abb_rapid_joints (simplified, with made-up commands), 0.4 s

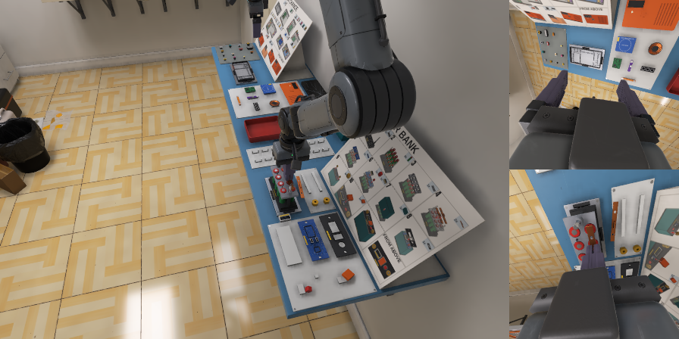R joints -19 49 -60 105 -7 -53 7, 71 -233 917, 0 0 -100, 94 -35 0, 2. L joints -24 29 -12 125 5 -90 -7, 325 329 1114, 20 30 -93, -41 -84 -35, 94. Torso joints 757. Base. Camera -364 -709 1622, 37 57 -73, 83 -55 0
T_ROB_R: MoveAbsJ [-19.4,49.4,-60.0,105.3,-6.6,-52.8,6.8], v10, fine, tool0;
T_ROB_R: g_MoveTo 1.7;
T_ROB_L: MoveAbsJ [-23.8,28.9,-11.6,125.0,5.3,-90.0,-7.5], v10, fine, tool0;
T_ROB_L: g_MoveTo 94.0;
Set_torso [756.9];
Set_base [0.0,0.0,0.0];

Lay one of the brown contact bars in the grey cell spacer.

T_ROB_R: MoveAbsJ [-19.4,49.4,-60.0,105.2,-6.5,-52.8,6.7], v10, fine, tool0;
T_ROB_R: g_MoveTo 16.7;
